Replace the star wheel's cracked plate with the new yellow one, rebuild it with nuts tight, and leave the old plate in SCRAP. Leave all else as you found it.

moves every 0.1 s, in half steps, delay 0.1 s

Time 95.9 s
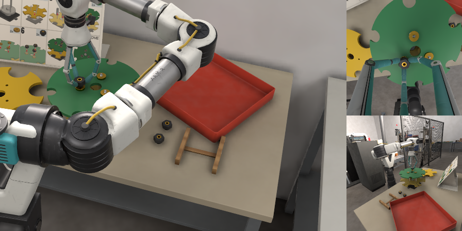C543 R441738533500600499566499425027t500480699i518510699m482509699e522675499

R499496497501340503500e504520500
R499496497501340503500
R499496497501340503500
R499496497500338500500e502512501
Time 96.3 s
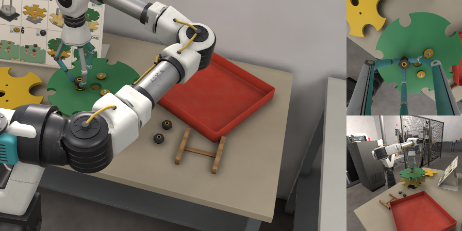C543 R441738533500600499600500504028t500480699i518509699m482509699e522679500

R497496498500338500500t500514496
R497496498500338500500
R498496499500338500500t500513496i483491494m517491494
R498496499502340501500
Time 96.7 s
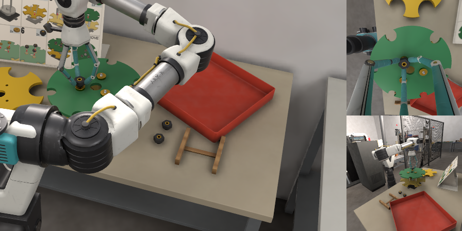C543 R441737533501600499559501581028t500480699i518509699m482509699e521681500

R499496497500340500500t500514496i482490493m518491493e505514499
R499496497499344502500t500511497i487492495m514493495
R498496499500374500500t500504499i495497499m505497499
R498496499500414500500t500499500i500501500m499500500
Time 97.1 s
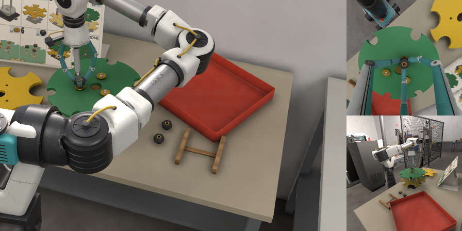C543 R441737533500600500475500597028t500480699i518509699m483509699e521683501

R498496499500454500500t500499500i500501500
Rt500498500i501501500m498501500
R498498499500492500500t500498500i501500500m498501500
Rt500495500i505502500m495503500
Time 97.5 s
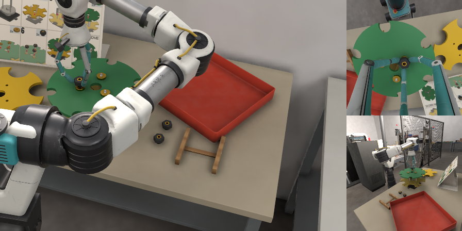C543 R441737533500600500441500581033t500477699i520511700m481510699e521684501

Rt500494500i505503499m495504500
Rt500497500m497503500
R497498498500522500500i501501500
R497498498500564500500
